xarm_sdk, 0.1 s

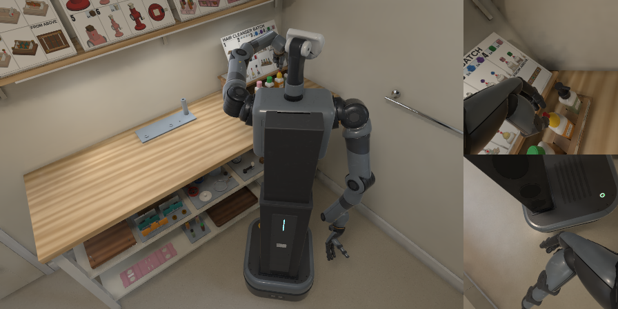R -118 -298 467, -80 -39 -46, 22 52 -82, 96, tips 17 -13 122, 29 106 123, 6 107 125, -18 107 121. L 775 56 1062, 3 -2 -100, -99 -15 -3, 19, tips 17 -29 123, 25 -62 124, 6 -68 124, -13 -41 61. Base. Camera -820 47 1896, 69 16 -70, 15 -99 -8
right.set_servo_cartesian([-118.4, -298.1, 466.7, -119.5, -19.3, 126.4])
right.set_gripper_position(850)
right.move_thumb(16.9, -12.7, 122.0)
right.move_index(29.1, 106.0, 123.5)
right.move_middle(5.6, 106.9, 124.6)
right.move_ring(-18.0, 106.8, 121.1)
left.set_servo_cartesian([775.3, 56.4, 1061.6, -178.5, -1.2, -81.5])
left.set_gripper_position(172)
left.move_thumb(16.6, -29.4, 122.7)
left.move_index(24.9, -62.2, 123.8)
left.move_middle(5.6, -68.5, 123.8)
left.move_ring(-13.3, -41.2, 60.5)
base.move(0.0, 0.0, 0.0)

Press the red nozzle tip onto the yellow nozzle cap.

right.set_servo_cartesian([-118.6, -298.0, 466.7, -119.5, -19.3, 126.4])
right.move_thumb(16.8, -12.6, 122.0)
left.set_servo_cartesian([749.0, 62.1, 1088.8, -178.5, -1.2, -81.6])
left.set_gripper_position(248)
left.move_thumb(16.8, -24.7, 123.4)
left.move_index(25.6, -68.3, 124.6)
left.move_middle(5.6, -69.8, 124.6)
left.move_ring(-13.3, -40.2, 65.4)
